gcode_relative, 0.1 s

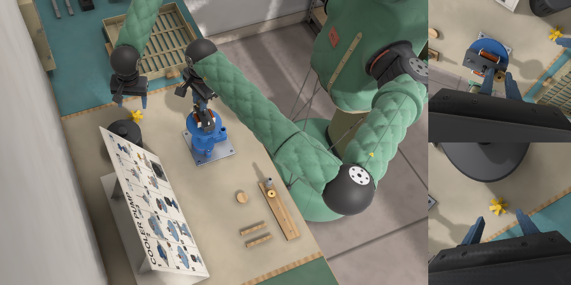R 871 -56 74, 0 0 -100, 92 -38 0, 68. L 691 93 191, 0 0 -100, 29 -96 0, 24. Base. Camera 987 878 1306, -22 -49 -85, -94 34 5

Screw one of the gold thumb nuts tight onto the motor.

T2 G91 G1 X-0.4 Y0.8 Z0.0 A0.0 B0.0 C-11.8 S15.4
